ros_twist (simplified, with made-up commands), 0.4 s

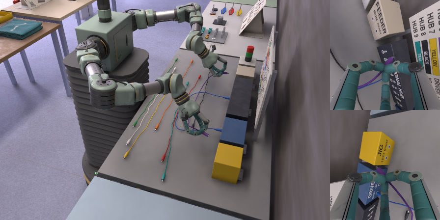R 621 -343 129, 63 -20 -75, -71 25 -66, 2, tips 0 -6 129, 9 4 133, -9 4 133. L 618 148 135, 66 21 -72, 68 24 69, 2, tips 0 7 130, 9 -4 133, -9 -3 133. Base. Camera 733 -1167 896, -25 74 -62, 95 32 1

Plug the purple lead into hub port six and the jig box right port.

right_twist: {linear: {x: 0.015, y: -0.121, z: -0.081}, angular: {x: -0.05, y: -0.05, z: 0.46}}
right_gripper: {position: 0.000}
right_thumb: {thumb_x: 0.000, thumb_y: 0.000, thumb_z: 0.000}
right_index: {index_x: 0.000, index_y: 0.000, index_z: 0.000}
right_middle: {middle_x: 0.000, middle_y: 0.000, middle_z: 0.000}
left_twist: {linear: {x: 0.018, y: -0.219, z: -0.067}, angular: {x: 0.05, y: -0.09, z: -0.50}}
left_gripper: {position: 0.000}
left_thumb: {thumb_x: 0.000, thumb_y: 0.000, thumb_z: 0.000}
left_index: {index_x: 0.000, index_y: 0.000, index_z: 0.000}
left_middle: {middle_x: 0.000, middle_y: 0.000, middle_z: 0.000}
cmd_vel: {linear: {x: 0.000, y: 0.000}, angular: {z: 0.000}}
